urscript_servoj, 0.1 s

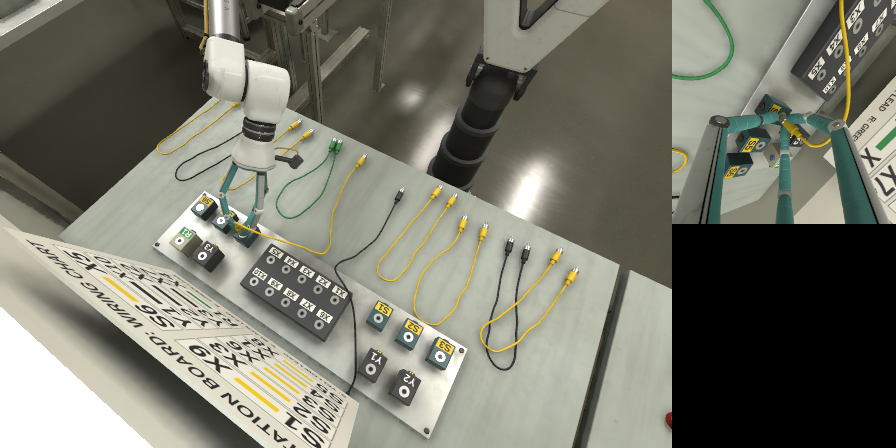R joints 82 78 -98 109 -126 45 -133, 582 -377 55, 62 0 -79, 79 0 62, 12, tips 0 -16 199, 8 6 201, -8 7 201. Torso joints 407. Base. Camera 772 -46 688, -40 -22 -89, -45 89 -2
servoj([1.4353, 1.3592, -1.7184, 1.9038, -2.1952, 0.7858, -2.3166])
rq_move(238)
set_thumb([0.000, -0.016, 0.199])
set_index([0.008, 0.006, 0.201])
set_middle([-0.008, 0.007, 0.201])
set_torso([0.407])
set_base([0.000, 0.000, 0.0000])

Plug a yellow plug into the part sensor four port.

servoj([1.4345, 1.3577, -1.7197, 1.9017, -2.1940, 0.7854, -2.3171])
rq_move(255)
set_thumb([0.000, -0.018, 0.199])
set_index([0.001, 0.005, 0.199])
set_middle([-0.001, 0.004, 0.199])
set_base([0.000, 0.000, 0.0001])
